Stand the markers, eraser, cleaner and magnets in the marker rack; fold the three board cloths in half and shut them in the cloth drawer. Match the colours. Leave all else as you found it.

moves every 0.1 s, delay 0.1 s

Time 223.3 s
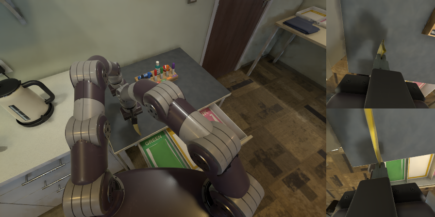C554 R462673352500600500586500551003e500576311 L440673390500600501585500552003e445575334 E500554

R527491494 L527491495
R529493494 L529493495500501500500
R530496494 L529495494
R531498494 L530497495
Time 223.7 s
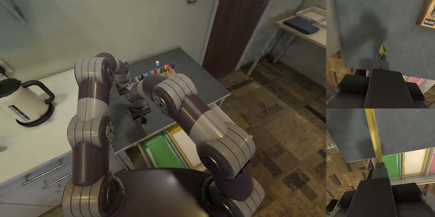C554 R473670350500600500586500551003e507569309 L451670389499600501586500551003e451571332 E500554

R530498494 L531498495
R530498495 L531499495
R530499495 L530500495
R528499494 L528501495
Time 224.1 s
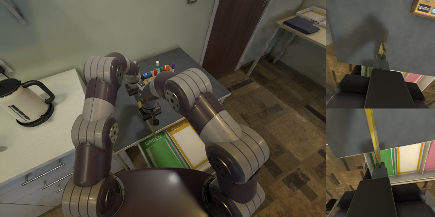C554 R485669349500600500586500551003e513563308 L463669387499600501586500551003e458570331 E500554

R526499494 L525501496
R519499496 L519500497
R512499497 L512499498
L505499498
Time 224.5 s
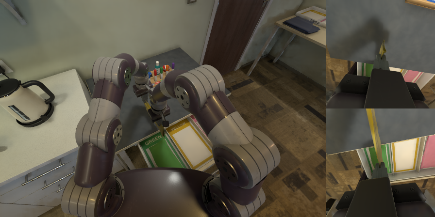C554 R495669347500600500586500551003e519560307 L473670386499600501586500551003e463570331 E500554

hold
L500499499
hold
hold
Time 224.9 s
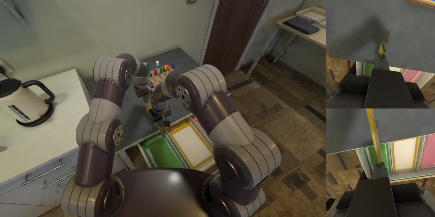C554 R495669347500600500586500551003e519560307 L474670385500600501586500551003e464570330 E500554

hold
hold
hold
hold
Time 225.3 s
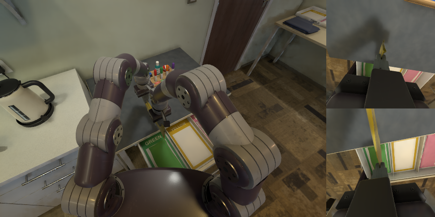C554 R495669347500600500586500551003e519560307 L474670385500600501586500551003e464570330 E500554

R501499499 B500498500
B498491500
B496480500
B493468501
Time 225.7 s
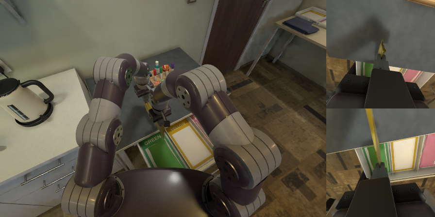C554 R496669347501600500586499551003e520560307 L474670385500600500586500551003e465570330 E500554

R505499498500501501500 L504498499 B491457501
B489449501
B488442501
B487438501
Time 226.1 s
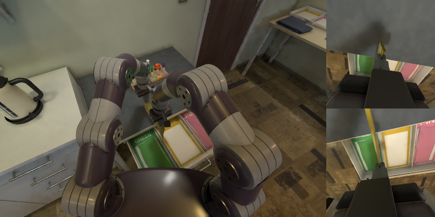C554 R496669347500600500586500550003e517560308 L474670385500600501586500551003e462570331 E500554

B487436501
B487436501
B488440501
B489445501
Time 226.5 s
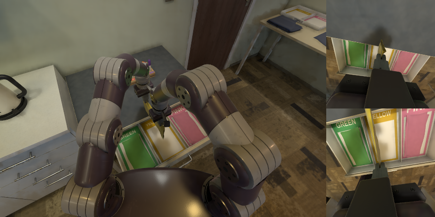C554 R495669347500600500586500551003e516560308 L473670386500600501586500551003e460570331 E500554

B490452501
B492462500
B494472500
B497484500
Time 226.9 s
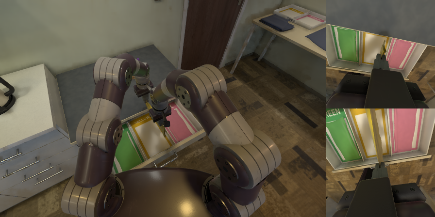C554 R495669347500600500586500550003e517560308 L473670386499600501586500551003e461571331 E500554

hold
hold
hold
hold
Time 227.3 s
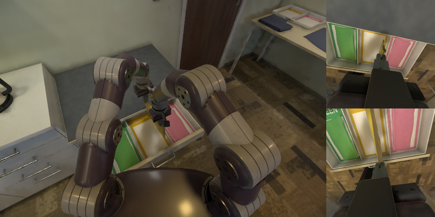C554 R495669347500600500586500551003e520560307 L473670386500600500586500551003e464571330 E500554

hold
hold
hold
hold
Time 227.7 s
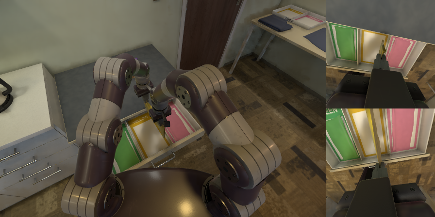C554 R495669347500600500586500551003e519560307 L473670386500600501586500551003e464570331 E500554

L500499499
hold
hold
hold
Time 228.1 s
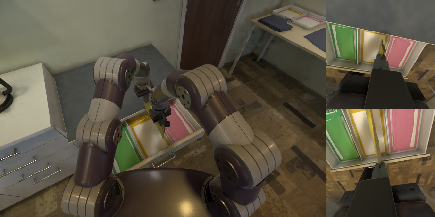C554 R496669347500600500586500550003e520560307 L473670385500600501586500551003e464570330 E500554

hold
hold
hold
hold
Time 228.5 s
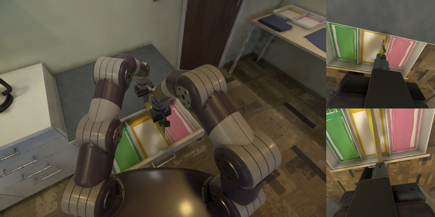C554 R496669347500600500586500551003e520560307 L473670386500600501586500551003e464570330 E500554

hold
hold
hold
hold
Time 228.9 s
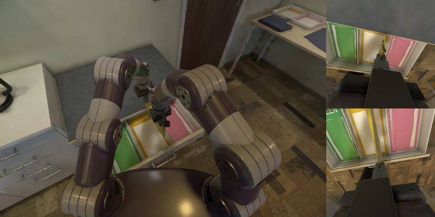C554 R496669347500600500586500551003e520560307 L473670386500600501586500551003e464570330 E500554

hold
hold
hold
hold
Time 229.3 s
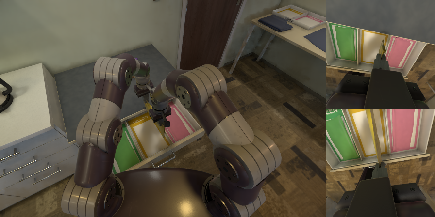C554 R496669347500600500586500551003e520560307 L473670386500600501586500551003e464570330 E500554

hold
hold
R501503499 L501503499
R503509499501499499500 L502509499501500499500
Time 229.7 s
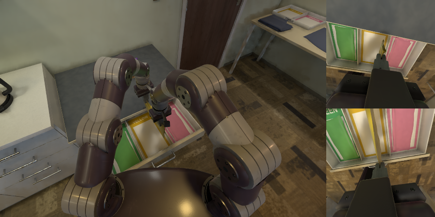C554 R495669347500600500586500551003e520560307 L473670386500600501586500551003e464570330 E500554

R504517499502499497500 L504516498502500497500
R505523499503500496500 L505521498503501496500
R506526499503500496500 L506526499503501496500
R506528499503500496500 L507529499504500496500
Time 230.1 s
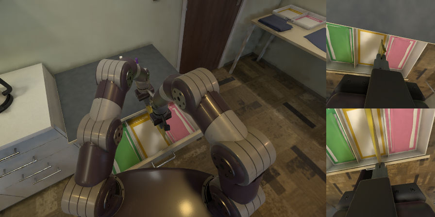C554 R497678347504600502586495551003e518564309 L475678385504600503586495551003e464573332 E500554

R506528499503500495500 L507530499504500495500
R506528499503500495500 L506528499504500495500
R505524500504500496500 L505526499504500496500
R504521500504500496500 L504522499504500496500
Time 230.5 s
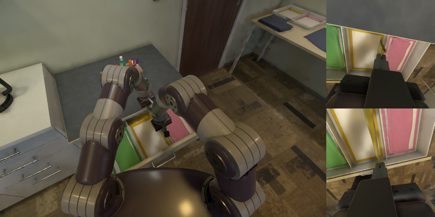C554 R500690347511599506585487551003e514572313 L478691385510599508586487550003e465581335 E500554

R504519500503500496500 L503519499504500496500
R504518500503500496500 L503516501504500496500
R503516501503500496500 L503516501503500496500
R502516501503500496500 L503516500503500495500
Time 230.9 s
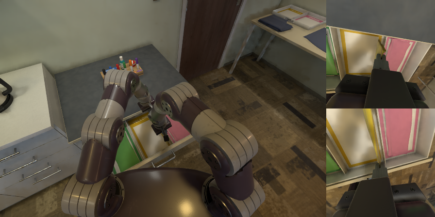C554 R501698348517598510584480550003e511580314 L479700386515598513585480549003e464586337 E500554

R501514500503500496500 L502514499503500496500
R501512499503500496500 L501512499503500496500
R500510497502500497500 L500509499503500497500
R497507496502500497500 L498508497503499497500
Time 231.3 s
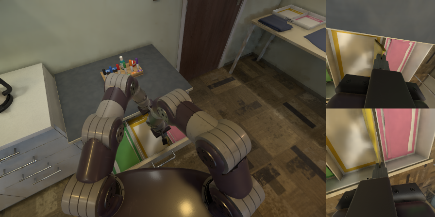C554 R502705348523596513583473549003e508587314 L480706386521596516583473549003e463591338 E500554

R493506495502500497500 L494506495502499497500
R490505493502500498500 L490504494502500498500
R488504492501500498500 L488503492502500498500
R488503492501500498500 L488503491
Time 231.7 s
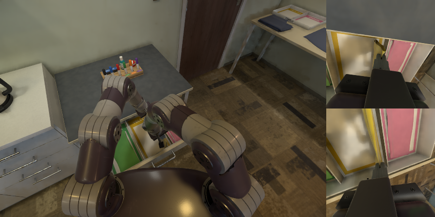C554 R499708346527595516582469548003e504591312 L477709384524595520582469548003e460593338 E500554

R487504492501500499500 L488504491501500499500
R488506492501500499500 L488506492501500498500
R488508492501500499500 L488507493501500498500
R489509492501500499500 L488509492501500499500
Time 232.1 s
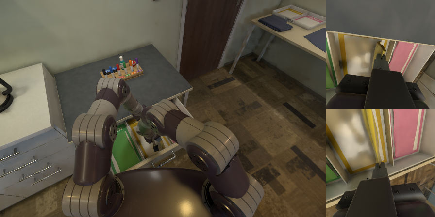C554 R493710343529594517581466547003e500594310 L471711381527594521581466548003e455595337 E500554

R489509493501499499500 L489509492501500499500
R489509493501499498500 L490509492502500499500
R489509493 L490508493502500499500
R489509492501500499500 L490508493501500499500
